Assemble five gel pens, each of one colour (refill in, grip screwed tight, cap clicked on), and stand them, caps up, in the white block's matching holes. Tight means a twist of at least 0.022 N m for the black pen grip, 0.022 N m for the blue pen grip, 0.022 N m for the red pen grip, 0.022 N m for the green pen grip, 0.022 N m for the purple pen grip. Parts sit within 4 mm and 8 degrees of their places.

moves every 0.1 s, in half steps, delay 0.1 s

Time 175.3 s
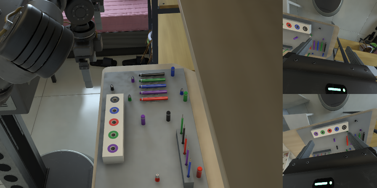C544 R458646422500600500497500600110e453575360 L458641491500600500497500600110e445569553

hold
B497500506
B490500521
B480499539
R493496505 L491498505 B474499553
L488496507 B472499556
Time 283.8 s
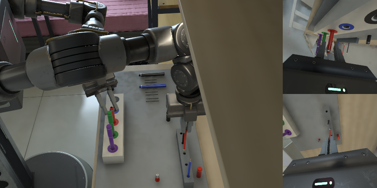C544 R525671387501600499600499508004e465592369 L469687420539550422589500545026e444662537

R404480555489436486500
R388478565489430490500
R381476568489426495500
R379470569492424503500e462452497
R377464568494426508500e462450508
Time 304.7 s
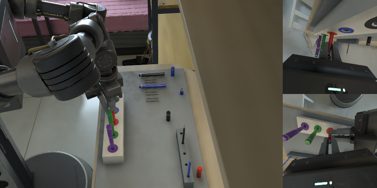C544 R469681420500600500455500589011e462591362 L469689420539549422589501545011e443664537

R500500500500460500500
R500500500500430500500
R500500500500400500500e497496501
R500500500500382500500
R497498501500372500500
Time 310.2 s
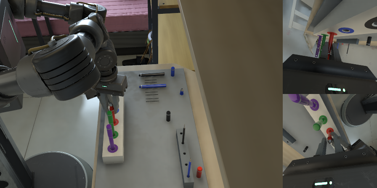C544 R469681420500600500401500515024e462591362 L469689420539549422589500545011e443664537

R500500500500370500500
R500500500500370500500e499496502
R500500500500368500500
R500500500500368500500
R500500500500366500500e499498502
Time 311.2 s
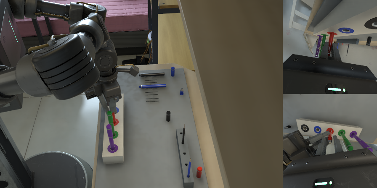C544 R469681420500600500549500413024e462590362 L469689420539549422589501545011e443664537

R499498502500368500500e500496500
R500500500500368500500
R500500500500368500500
R500500500500370500500e498498499
R500500500500372500500
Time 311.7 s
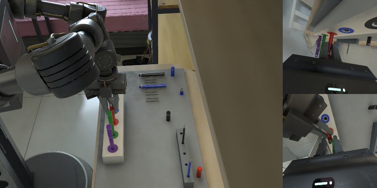C544 R469681420500600500600500505024e462590363 L469689420539549422589500545011e443664537

R500500500500380500500
R500500500500392500476e497496501
R500500500500422500500
R500500500500454500500
R500498500500480500500
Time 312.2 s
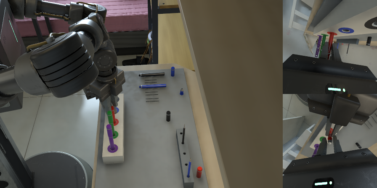C544 R469681420500600500555500583013e461589363 L469689420539549422589500545011e443664537

hold
hold
hold
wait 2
R500500500500516500500
R500500500500538500500
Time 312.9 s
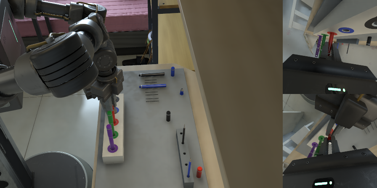C544 R469681420500600500548500588011e461589362 L469689420539549422589501545011e443664537

R500500500500572500500
R500500500500600500500e499498502
R498500499500620500500
R497498501500626500500
R499498502500632500500e500500500
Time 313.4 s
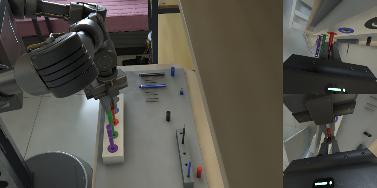C544 R469681420500600500591500542011e461590363 L469689420539549422589500545011e443664537

R500500500500632500500
R500500500500630500500
R500498500500630500500e501500498
R500500500500632500500
R497500501501630498500
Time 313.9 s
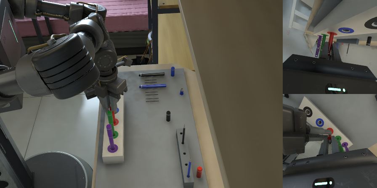C544 R469681420500600500578500438011e462590362 L469689420539549422589500545011e443664537

R497500501501630498500e499500497
R499498502500630500500
R500498500502630501500
R500500500500632500500e499500497
R500500500500632500500
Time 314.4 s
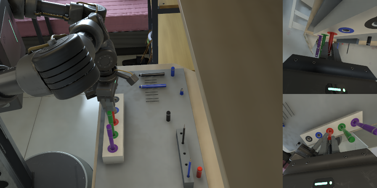C544 R469681420500600500480500402011e462591362 L469689420539549422589500545011e443664537

R499498502500632500500
R499498502500632500500e500498500
R499500502500630500500
R500500500500630500500
R500500500501630498500e500500500
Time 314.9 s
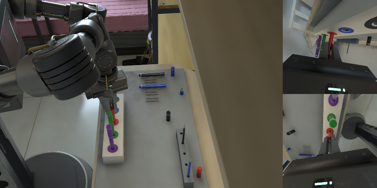C544 R469681420500600500403500474011e462591362 L469689420539549422589500545011e443664537

R500500500501624498500
R498498499500612500500
R498500499500582500500
R500500500500550500500
R500500500500522500500
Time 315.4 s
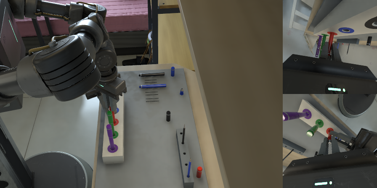C544 R469681420500600500423501564011e462592362 L469689420539549422589500545012e443664537

hold
hold
hold
R499500502500508500500
R499500502500518500500e497494501
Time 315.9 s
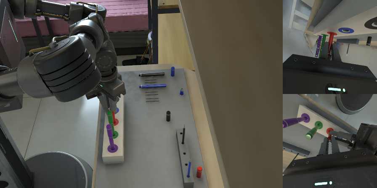C544 R469681419500600500430501571011e462592362 L469689420539549422589500545011e443664537

R499500502500530500500
R500500500500538500500
R498500499500534500500
R498500499500522500500
hold
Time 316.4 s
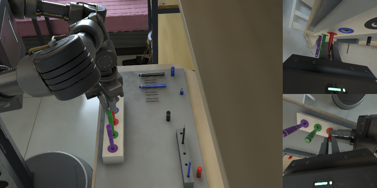C544 R469681420500600500448501585011e462591362 L469689420539549422589500545011e443664537

R500500500500504500500
hold
hold
R500500500500502500515 L500500500500498500517
hold
hold
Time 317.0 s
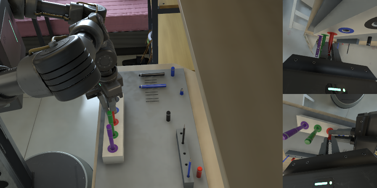C544 R469681420500600500452500588011e462591362 L469689420539549422589500545011e443664537

hold
hold
hold
R499494502 L498498504504504502500
R499484502 L496498509507510504500
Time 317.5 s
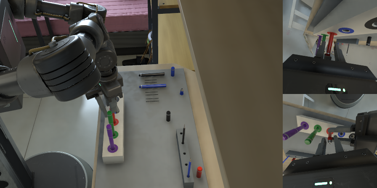C544 R469681419500600500452500588026e462591362 L469689420539549422589500545028e443664537

R503464499 L497498519518526504500
R508442497 L498502535531544509500
R525436490500504500500e469458491 L507506553547560510500
R553450479500508500500e470458494 L515512568558572509500
R584476466500514500506e485480495 L524514577564578502500
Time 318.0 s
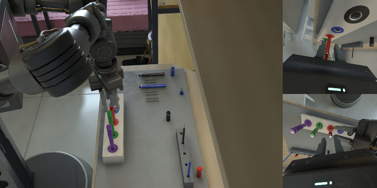C544 R471672419501600500453500588026e458586361 L469690426517565426598498520028e447650538

R611502452500518500500e504510496 L531514582564580496500
R623522440500520500500e519528498 L537514583564580487500
R624534434500522500500e523534503 L541512583563580477500
R619538427499522497500 L546508583558580468500
R614542423499522497500 L548506584554580460500
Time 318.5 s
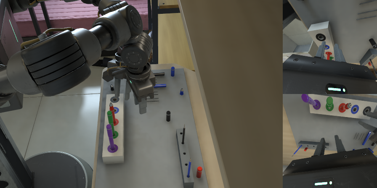C544 R496672407499600500466499594032e459587360 L476694445486594470589498455028e447619515

R609546420499520497500 L552504584548580452500
R606550416498520499500 L558506582542582447500
R602554412498522499500 L558504576534580445500e488448525
R594558408499522497500 L558502569526576444500e491452549
R580558415499520497500 L547500554516564450500e497468561
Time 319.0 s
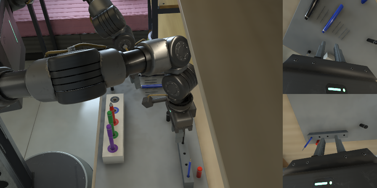C544 R522682387499600500484499599032e467599364 L489695464519598506540498408028e442604507

R562554428499516497500 L532500538510548462500e505494563
R543546450498512499500e527564527 L520498523505530476500e506506550
R525532472498508499500e517550515 L510500512502516487500
R509518491e508528506
hold
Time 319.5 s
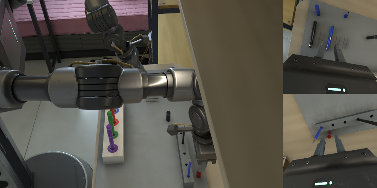C544 R536694372500600500496500600032e474613371 L497695473548588502504500400028e443601519

R498502499 L498498499
hold
hold
hold
hold
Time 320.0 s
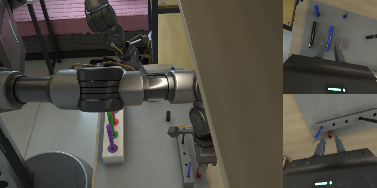C544 R536695372500600500496500600032e474614371 L497695473548588502503500400028e443601519

hold
hold
hold
R500506500 L500510500
R497516501500502500500 L500522500
R497530501 L497540501501500498500e514538503
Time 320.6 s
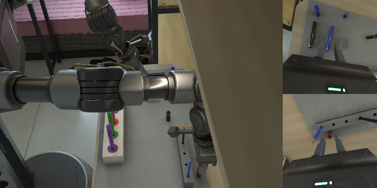C544 R537695372500600500496500600032e474614371 L497696473548588502503500400028e443602519

R497538501 L497550501e518554509
R500536500 L497548501
R500526500500500500468 L499536502500500500471
R499514502 L499520502
R497506501 L497508501
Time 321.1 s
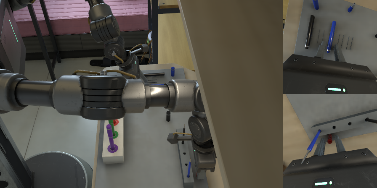C544 R536703372500600500497500600032e475619370 L497706473548588502503500400028e446611520

hold
hold
L500502500
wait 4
R500492500500498500500 L500496500
R500482500500494500500 L498488499
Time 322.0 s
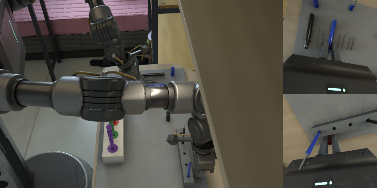C544 R536704372500600500497500600014e475619369 L497707473548587502503500400011e446612520

R494458504500478500500 L495470497499492506500
R483434512500462500500 L489456495496480516500
R463416526500440500500 L479444488493462528500
R439412541500424500500 L470442480489448539500
R419418556500416500500e449410455 L462444472483436547500
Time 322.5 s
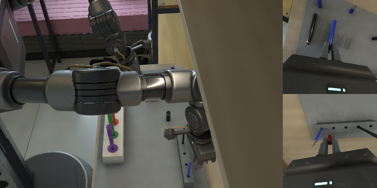C544 R533693374500600500473500596014e472610367 L495699472539592505516499401011e445608518

R405426567500412500500 L459446466479430552500e489484450
R394436575499410502500 L457448461471428550500e490480466
R389444579499410502500 L459446457465428548500e494484495
R387452580500410504500 L459450453459428542500e502494537
R387458580501412503500 L460454449455430536500
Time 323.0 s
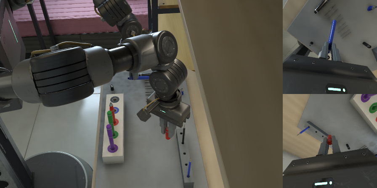C544 R510675390502600500415501553014e459591357 L485686463498600496568498427011e443604509

R386466582499412502500 L460460445450430529500
R385474584499412502500 L462464441446428524500
R385484584499412502500 L466468438442428518500
R391492580501418503500e490468529 L468474438441428511500
R411498563501434503500 L470484438439428501500
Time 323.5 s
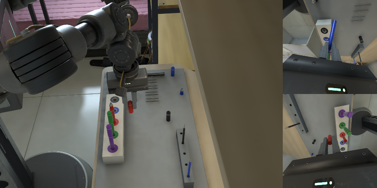C544 R483668410501600499402501482014e453581358 L476676449490587452598499479011e446616534

R436500544501452503500 L472494439440428495500
R463500524501472503500 L475502447446434491500
L479506456454442489500
R496502503 L486506471467458490500
L491504482479476494500
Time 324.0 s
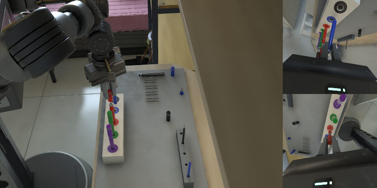C544 R469667420500600500415500448014e452577362 L469675436529557423594499535011e444646550

R499500502500500500500 L496500494490490497500
hold
hold
hold
hold
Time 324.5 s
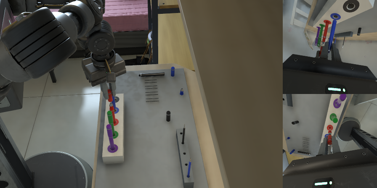C544 R469667420500600500415500448014e453577363 L468676434539549422589501545011e443653550

R500504500 L500502500
R500510500 L499506502501500498500
R501522498 L497512501
R501532498 L497520501503500499500
R501538498 L500530500
R500538500 L500536500
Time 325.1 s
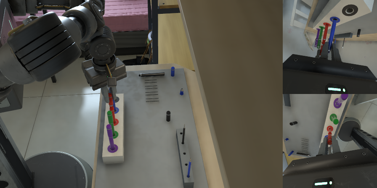C544 R469672420500600500415500448014e454579363 L468679434540549422589499545011e443655550

R500530500 L500540500
R499522502 L499536502
R499514502 L499528502
R500514500 L500518500
hold
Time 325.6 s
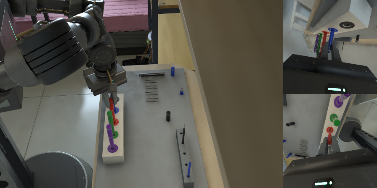C544 R469677420501600500415500448014e457583364 L468687434540549423589499545011e441662550

R501512498499500502500
hold
R501512498
hold
L503502499499500502515
R502508496
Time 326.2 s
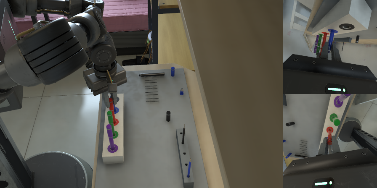C544 R469677420500600500415500448014e458583364 L468687434540549422589499545011e440664550

R502504496500498500516
R501498498
R507488495498486499500e491486500
R519474485497468496500e483480494
R538462468495444493500e476480481
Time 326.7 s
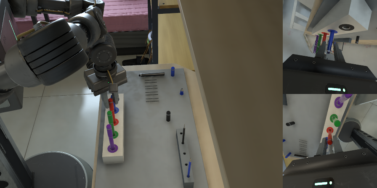C544 R470676419500600499417500445029e457582364 L468687434539549422589500545026e440664551

R561460443492422489500e472486466
R586468422491408487492e474494458
R602480407488402488500e478504454
R608490404487400491500e486514460
R608498404487398496500e494518468
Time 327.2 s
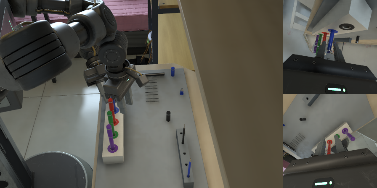C544 R486668405510599497466500406026e451580356 L468687434539549422589500545026e440664551

R607502406488398501500e501518480
R606506403488398505500e511516496
R602512406491402509500
R598516410495406511500
R586518420498414513500
